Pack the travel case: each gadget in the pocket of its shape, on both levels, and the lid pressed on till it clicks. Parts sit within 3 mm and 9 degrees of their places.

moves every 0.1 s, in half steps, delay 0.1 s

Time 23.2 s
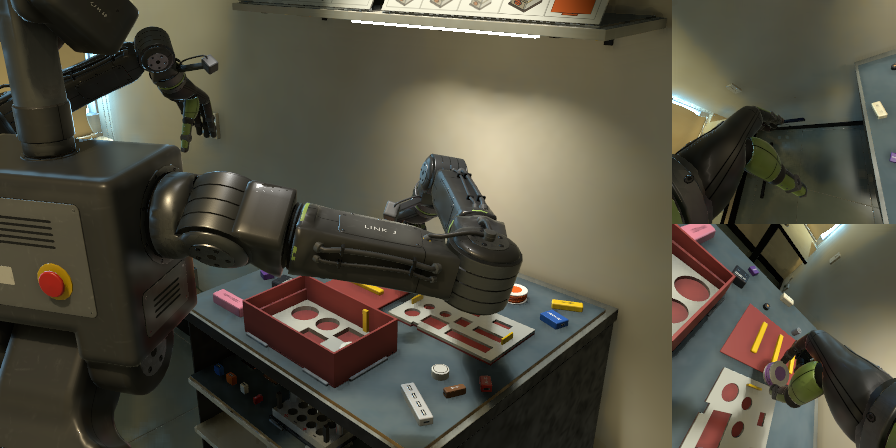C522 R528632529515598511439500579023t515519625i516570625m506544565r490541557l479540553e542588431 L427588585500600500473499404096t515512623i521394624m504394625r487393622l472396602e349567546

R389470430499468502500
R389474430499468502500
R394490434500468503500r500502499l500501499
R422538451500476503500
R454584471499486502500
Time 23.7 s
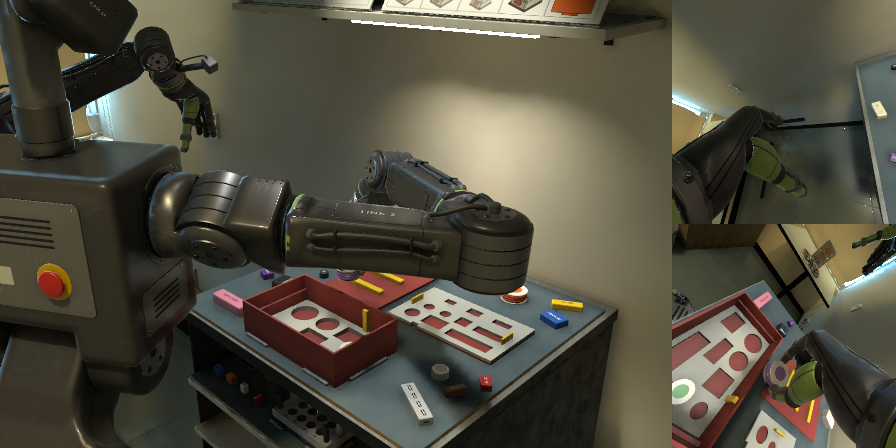C522 R499626510511598515419500558023t515519625i516570625m506545563r490542556l478541551e542576421 L427588585500600500473500404096t515512623i521394624m504394625r487393622l472396602e350567546

R477594487
R492574497
R498540499
hold
R497498498
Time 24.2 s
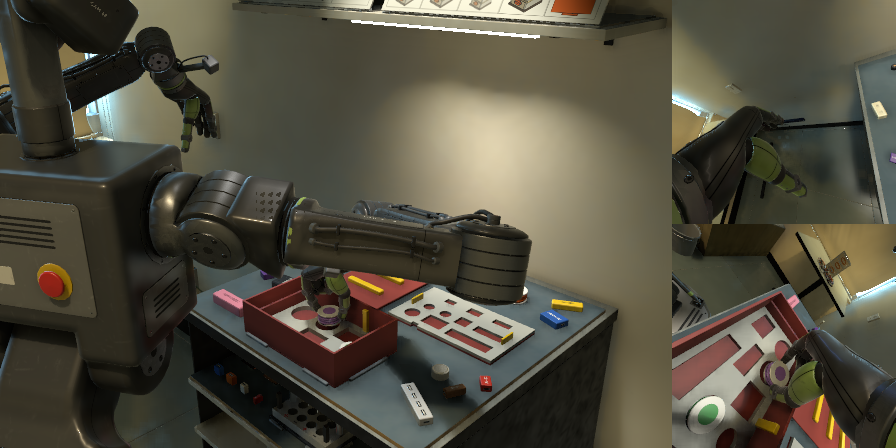C522 R493645506509598515415500553023t515519625i516570625m506545563r490543556l478542550e542582422 L427588585499600500473499404096t515512623i521394624m504394625r487393622l472396602e350567546

hold
R497498500500498500500
R496498499499498502500
R492500497498498503500
R492502497
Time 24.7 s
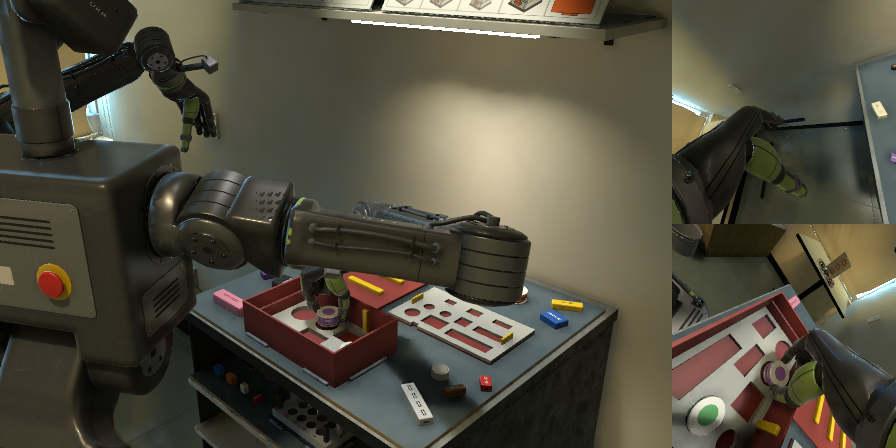C522 R493646506509598515415500552023t515519625i516570625m506545563r490543556l478542550e542582422 L427588585500600500473500404096t515512623i521394624m504394625r487393622l472396602e350567546

R496504499
R498508499
R498512499
R497508498
hold
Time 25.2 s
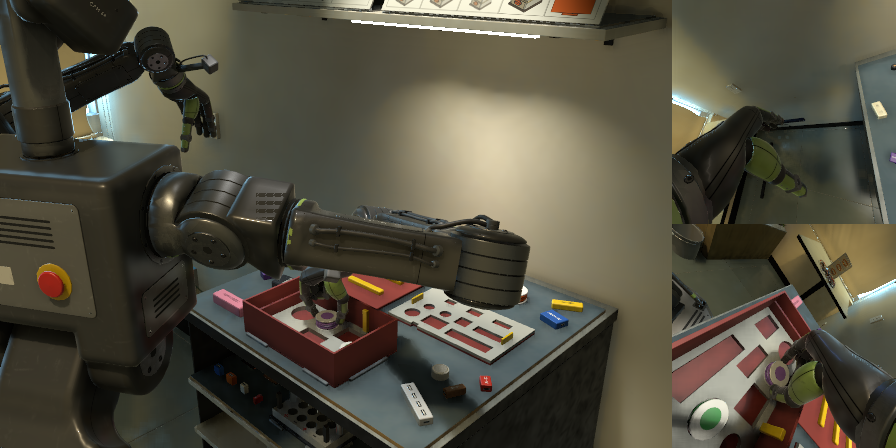C522 R492648506508599514415499552023t515519625i516570625m506545563r490543556l478542550e541584423 L427588585500600500473500404096t515512623i521394624m504394625r487393622l472396602e350567546

hold
hold
R500498500t500507499i500493499
R501498498t500499500i500499500
Rt500498500i500502500
R497496498t500496500i501504500
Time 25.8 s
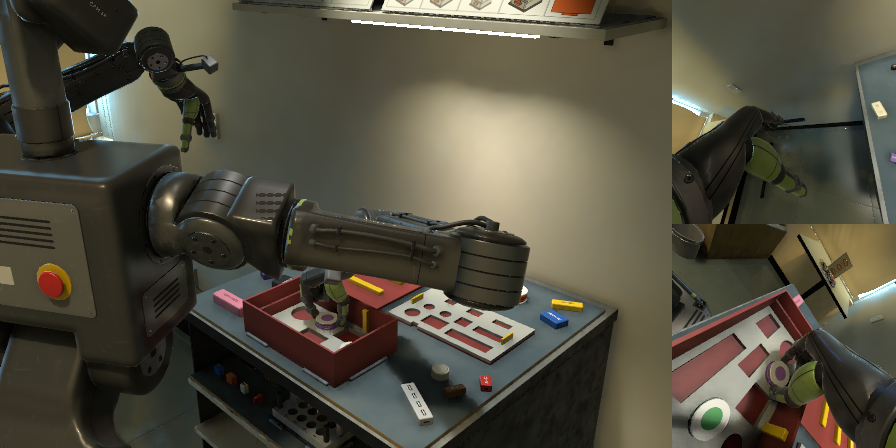C522 R492649506508599514415499552025t515519625i515571626m506545563r490543556l478542550e541584423 L427588585500600500473500404096t515512623i521394624m504394625r487393622l472396602e350567546

R497492498t500491500i500511500m500499503r500499502l500499501
R497486500i500511500m500499506r500497504l501498505
R496468502t500495500m500500506r500499505l500499504
R491448508t500499500m500500506r500499503l501498504
R479432530500502500500m500500505r500500502l501499504
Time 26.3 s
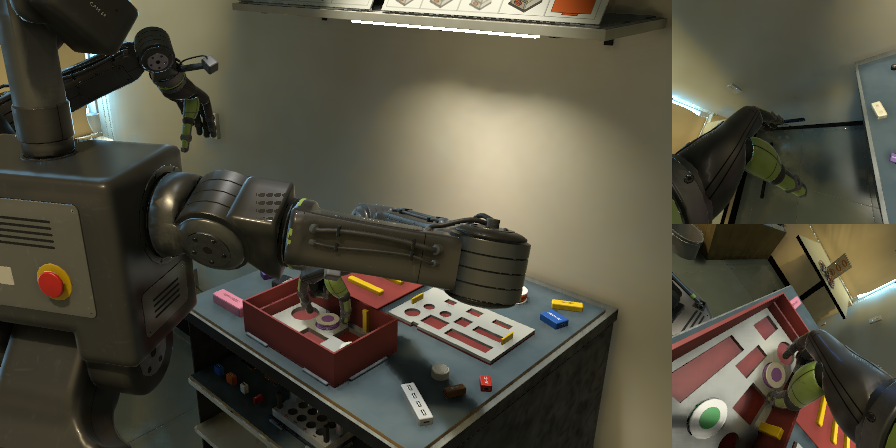C522 R492645506508599514415499552039t515509625i516583626m506544569r490541560l478540554e542583423 L427588585500600500473500404096t515512623i521394624m504394625r487393622l472396602e350567546

R462424554502506501500i499500500r500500502l501500504e498556564
R451436576501508498500m500500502r500500502
R443456588501510498500r500500502l500500502
R438476594501510498500r500500502
R438494594501510498500r500500502
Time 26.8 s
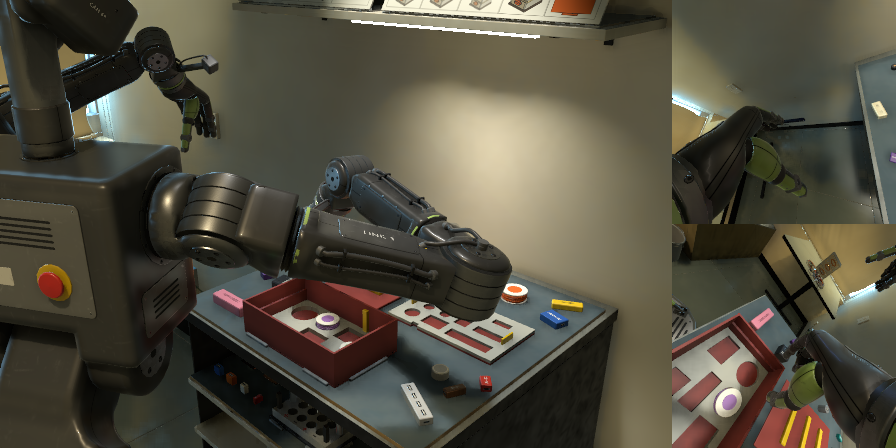C522 R483630522509599514418499557039t515509625i515584626m506544574r490541563l479539559e540597442 L427588585499600500473500404096t515512623i521394624m504394625r487393622l472396602e350567546

R444526583501508498500
R455556567501506498500r500499501
R473568540503504500500r500499501
R489562514503502500500
R497538500
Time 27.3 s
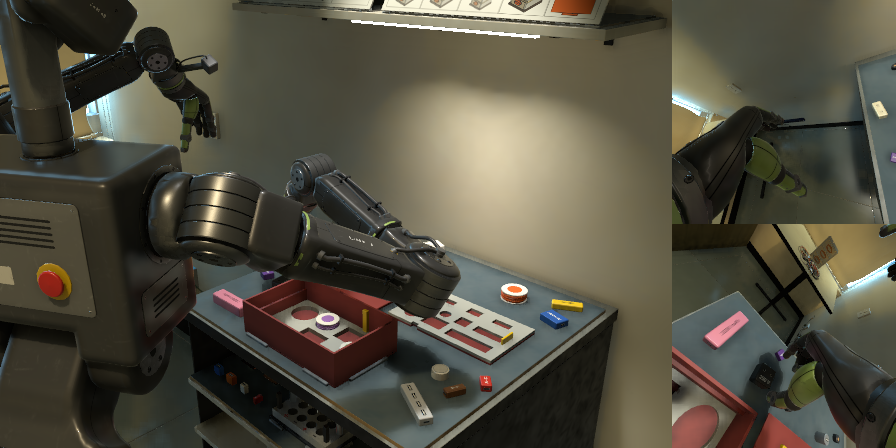C522 R470638542510599514422500562039t515509625i515584626m506544574r490540566l479539560e529610464 L427588585500600500473500404096t515512623i521394624m504394625r487393622l472396602e350567546

hold
hold
hold
hold
R503514500500502500500t500504500i500496500
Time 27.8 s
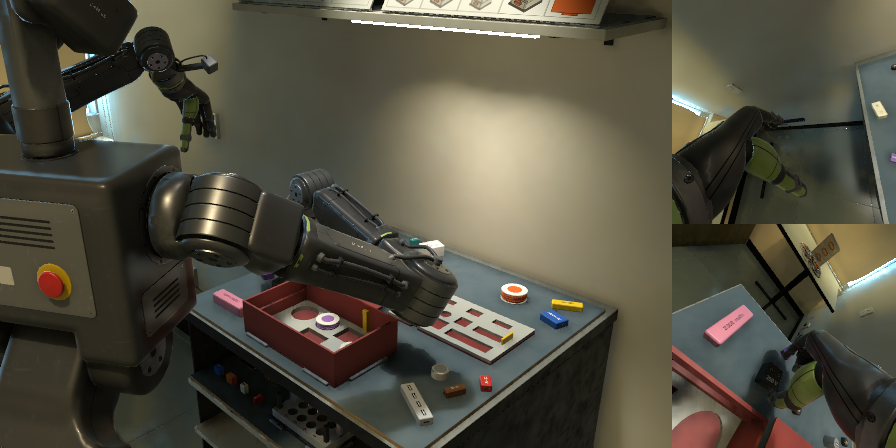C522 R470643542511598515422499562039t515509625i515584626m506544574r490540566l479539560e528612463 L427588585500600500473500404096t515512623i521394624m504394625r487393622l472396602e350567546

R504526501500504500500
R503524500i500496500
R498512499t500503500i501495500
Rt500503500i501495500
Rt500504500i500494500
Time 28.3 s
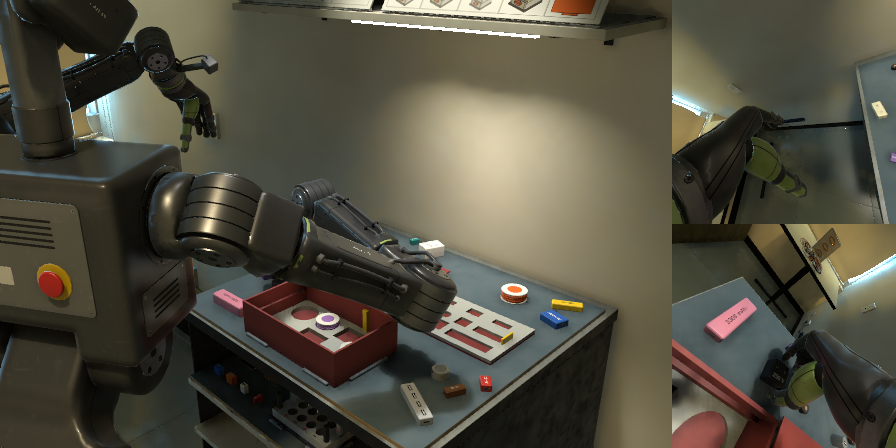C522 R471648543511598514423499563033t515513625i515579626m506544574r490540566l479539560e528614462 L427588585500600500473500404096t515512623i521394624m504394625r487393622l472396602e350567546

Rt500504500i500494500
Rt500504500i500494500
Rt500505500i500494500
Rt500505500i500494500
Rt500501499i500497499
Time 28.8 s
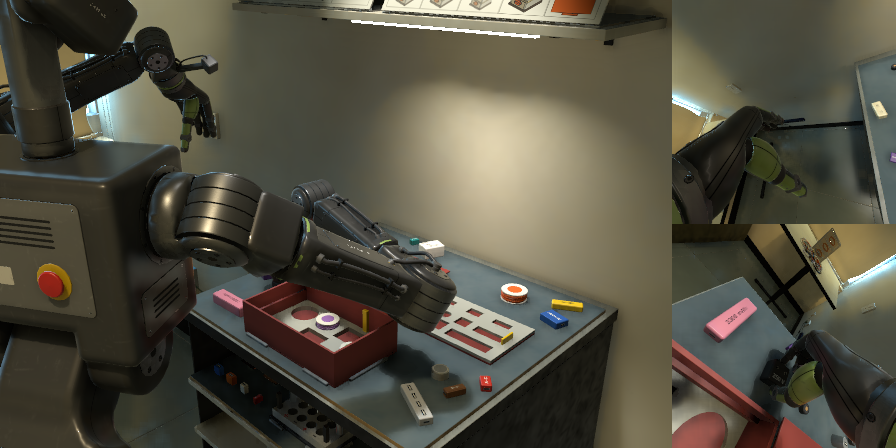C522 R471648543511598514423499563023t515519625i515570626m506544574r490540566l479539560e528614462 L427588585500600500473500404096t515512623i521394624m504394625r487393622l472396602e350567546

R498494499t500506499i500493498m500500499r500500499l500500499
R498468499t500511498i501488497m500500497r500500497l501500497
R501438496t501515497i502487496
R513414477500502500500i502487497m500500497r500500497l501501497
R527406453500504500500t501515497i502487497m500500497r500500497l501500497
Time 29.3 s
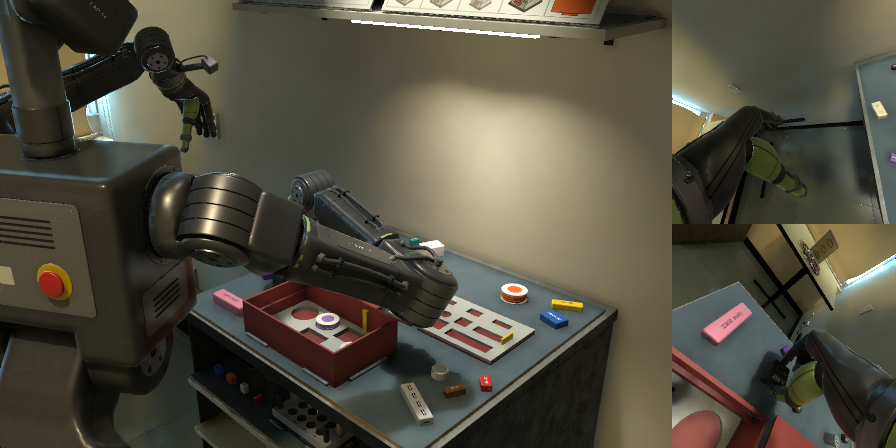C522 R471642543511598515423499563021t515520624i515568625m507544572r490540563l479539557e528612463 L427588585500600500473500404096t515512623i521394624m504394625r487393622l472396602e350567546

R548430423500506500500m500500497r500500497l500500498
R564464403500508500500m500500497r500500497l500500498
R570484395497508500500
R566488397497508500500m500500497r500501497l500501498
R562490406500506500500
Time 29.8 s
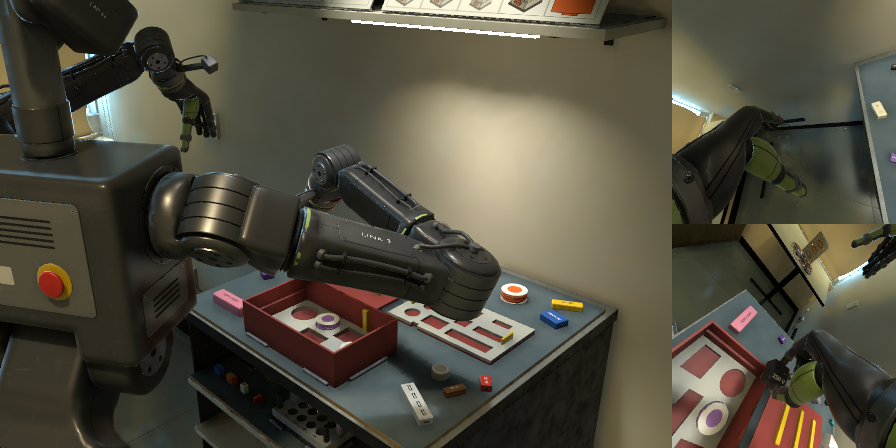C522 R484627523511598514427499568020t515521624i515568626m507544567r490540559l479539554e540597442 L427588585500600500473500404096t515512623i521394624m504394625r487393622l472396602e350567546

R553492417500506500500m500500497l500501498
R548498423e478342399
R545534431498506499500m500501498r499501499l500501499
R540570443500506500500
R523582465
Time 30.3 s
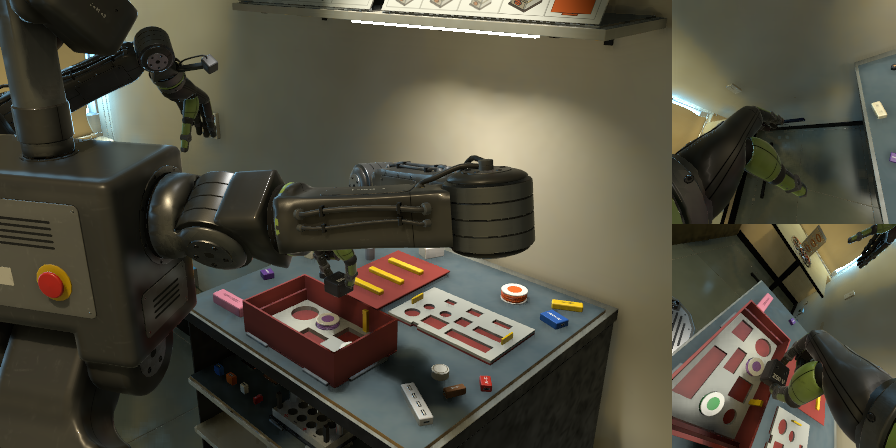C522 R499628501512598513430499572021t515521624i515568626m507544563r490541557l478541551e538560412 L427588585500600500473500404096t515512623i521394624m504394625r487393622l472396602e350567546

R509570489r500502499
R498540499
hold
hold
R497496498
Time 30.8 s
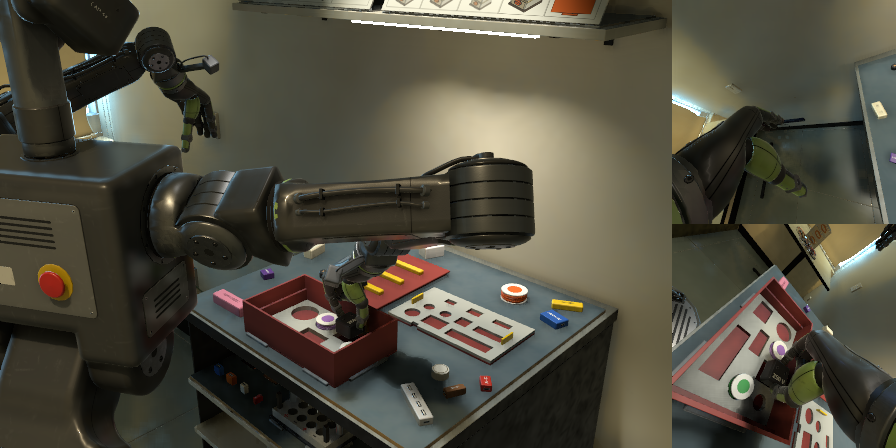C522 R502643496512598513431499573021t515521624i515568626m507545563r490543556l478541551e538560412 L427588585499600500473499404096t515512623i521394624m504394625r487393622l472396602e350567546

hold
R496500499498502499500
hold
R496502499
R496504499
